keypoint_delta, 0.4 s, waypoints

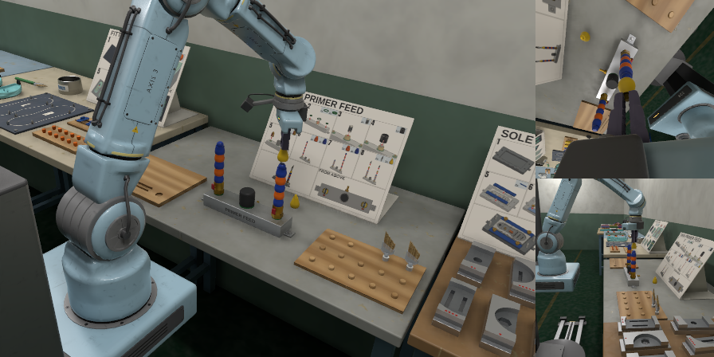R 68 418 963, 0 100 0, 12 0 -99, 6. Base. Camera 662, 3 47 88, 100 -7 0

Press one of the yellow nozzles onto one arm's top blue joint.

R500508500501500494499500506 B500500500
